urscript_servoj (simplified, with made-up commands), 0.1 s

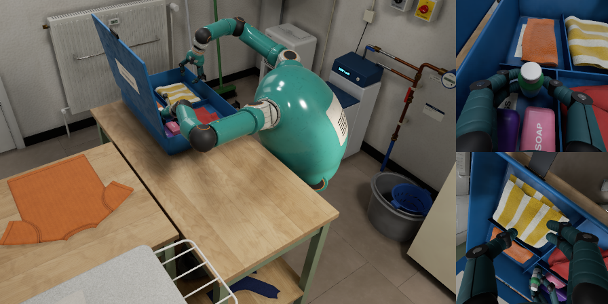R joints 132 51 -69 104 90 -97 -98, 531 -38 932, 31 0 -95, -95 0 -31, 47, tips 0 -33 146, 12 31 147, -12 31 147. L joints 104 103 -76 134 -124 33 -39, 548 212 859, 68 -41 -61, -51 -86 0, 31, tips 0 23 145, 12 -24 146, -12 -26 146. Torso joints 303. Base. Camera -235 1530 1925, 25 -72 -64, -93 -36 4
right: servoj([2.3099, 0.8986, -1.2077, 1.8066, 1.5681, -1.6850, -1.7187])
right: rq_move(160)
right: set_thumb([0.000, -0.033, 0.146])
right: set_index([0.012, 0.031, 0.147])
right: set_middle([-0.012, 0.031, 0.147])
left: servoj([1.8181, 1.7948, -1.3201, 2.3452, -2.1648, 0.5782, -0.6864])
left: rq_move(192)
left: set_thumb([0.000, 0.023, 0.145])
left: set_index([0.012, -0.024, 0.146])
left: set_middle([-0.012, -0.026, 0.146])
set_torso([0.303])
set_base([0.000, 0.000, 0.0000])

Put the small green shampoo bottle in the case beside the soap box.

left: servoj([1.8067, 1.7912, -1.3220, 2.3447, -2.1856, 0.5726, -0.6740])
left: rq_move(222)
left: set_thumb([0.000, 0.013, 0.141])
left: set_index([0.012, -0.016, 0.145])
left: set_middle([-0.012, -0.015, 0.143])
set_base([0.000, 0.000, 0.0002])
